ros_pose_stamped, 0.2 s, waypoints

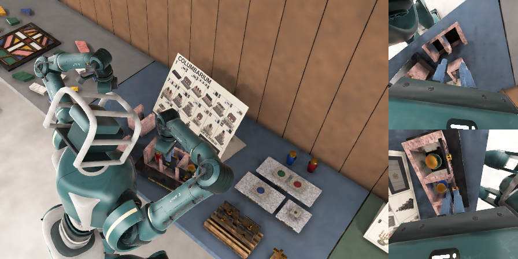R 302 -9 151, 0 0 -100, -90 -43 0, 5. L 216 304 221, 0 0 -100, 49 87 0, 31. Base. Camera -144 -752 1308, 39 53 -75, 83 -56 4
right_pose: {position: {x: 0.3022, y: -0.0087, z: 0.1506}, orientation: {x: -0.846, y: 0.534, z: 0.000, w: 0.000}}
right_gripper: {position: 0.0052}
left_pose: {position: {x: 0.2162, y: 0.3040, z: 0.2207}, orientation: {x: -0.251, y: -0.968, z: 0.001, w: 0.001}}
left_gripper: {position: 0.0311}
base: {forward: 0.0000, left: 0.0000, turn_left: 0.000}

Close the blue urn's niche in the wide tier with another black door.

right_pose: {position: {x: 0.3014, y: -0.0082, z: 0.1446}, orientation: {x: -0.845, y: 0.534, z: 0.003, w: 0.000}}
right_gripper: {position: 0.0002}
left_pose: {position: {x: 0.2160, y: 0.3041, z: 0.2207}, orientation: {x: -0.251, y: -0.968, z: 0.001, w: 0.001}}
